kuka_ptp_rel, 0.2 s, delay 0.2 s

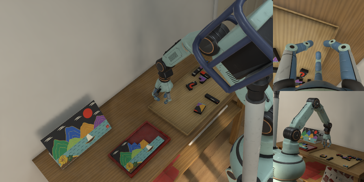R joints -3 33 101 9 35 10, 503 55 67, 5 10 -99, 97 -24 3, 34, tips 0 -25 146, 21 12 146, -22 12 146. Torso joints 278. Base. Camera -226 748 1221, 56 -40 -73, -69 -71 -13

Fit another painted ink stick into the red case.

PTP_REL {A1 5.55, A2 1.52, A3 -2.70, A4 -0.39, A5 1.83, A6 -14.62}
GRIP(34.0)
